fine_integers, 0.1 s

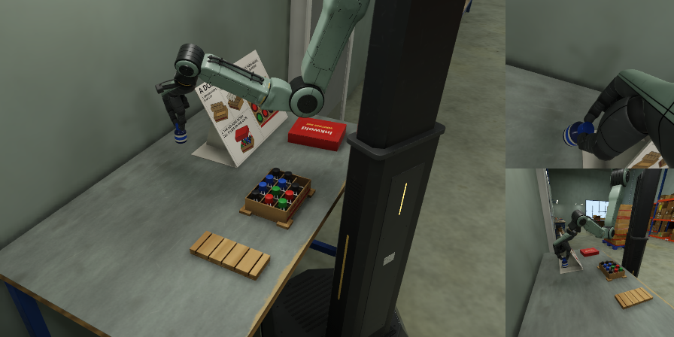R 411 390 184, -6 -4 -100, 100 1 -6, 9, tips 19 36 148, 21 73 150, 8 54 75, -13 52 68. Base. Camera -758 864 842, 70 -45 -56, -55 -84 -1
41078,38954,18383,-22051,-22197,1135,853,1912,3599,14801,2111,7289,14963,783,5435,7525,-1340,5150,6793,0,0,0

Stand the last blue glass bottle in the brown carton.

36924,36285,18374,-21130,-23014,1302,0,2043,4908,14425,2316,5905,14488,778,5437,7515,-1339,5159,6795,26,0,1
